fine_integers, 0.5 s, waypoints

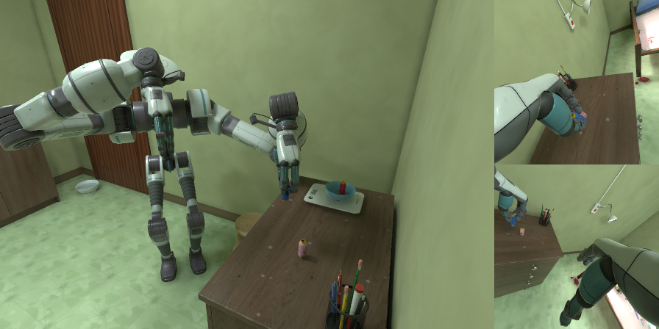R 643 16 327, 0 0 -100, 100 0 0, 119, tips 21 -14 152, 30 130 154, 6 130 155. L 826 345 205, 0 0 -100, -99 13 0, 13, tips 22 -38 154, 30 -71 155, 5 -72 155. Camera 1491 25 610, -87 26 -41, 29 96 -1
64303,1553,32725,22210,22217,22,11900,2125,-1354,15192,2996,12956,15361,572,13025,15452,82591,34522,20522,-20689,23625,-59,1284,2208,-3838,15381,2991,-7123,15457,538,-7202,15495

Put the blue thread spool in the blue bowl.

64295,1552,32730,22203,22207,7,11900,2125,-1353,15192,2996,12954,15362,572,13023,15453,74391,51962,20078,-21547,22901,8,19,2110,-4445,15181,2996,-6913,15368,579,-6737,15304
